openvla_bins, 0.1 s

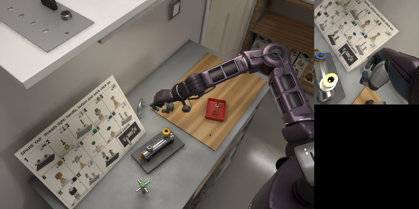R 12 27 994, -12 63 76, -96 -28 8, 2, tips 15 29 90, 15 50 91, 5 36 62, -8 33 55, -18 32 50. Base. Camera 965, -1 -61 -79

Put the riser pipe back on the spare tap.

133 117 135 129 138 137 6 128 128 128 128 128 128 128 128 128 128 128 128 128 128 128 128 128 128
